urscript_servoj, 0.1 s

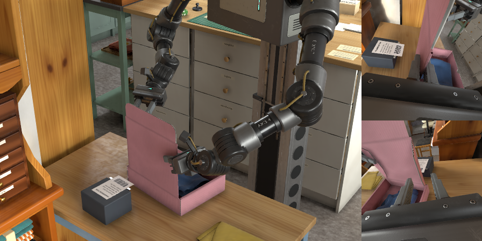R joints 6 38 -60 113 24 -24 27, 469 -136 215, 83 45 -34, 48 -88 -1, 40. L joints 47 33 -70 62 -44 37 22, 542 128 197, 3 -93 -37, -100 -3 1, 9. Torso joints 930. Base. Camera 1425 1277 1109, -55 -68 -47, -78 63 0
servoj([0.1019, 0.6590, -1.0436, 1.9673, 0.4185, -0.4262, 0.4655]) # right
rq_move(162) # right
servoj([0.8154, 0.5699, -1.2192, 1.0890, -0.7715, 0.6511, 0.3796]) # left
rq_move(234) # left
set_torso([0.930])
set_base([0.000, 0.000, 0.0000])

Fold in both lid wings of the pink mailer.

servoj([0.1625, 0.7754, -1.0608, 1.9245, 0.2519, -0.2486, 0.5960]) # right
servoj([0.8342, 0.5676, -1.2392, 1.0684, -0.7875, 0.6720, 0.3663]) # left
rq_move(255) # left
set_base([0.000, 0.000, 0.0003])
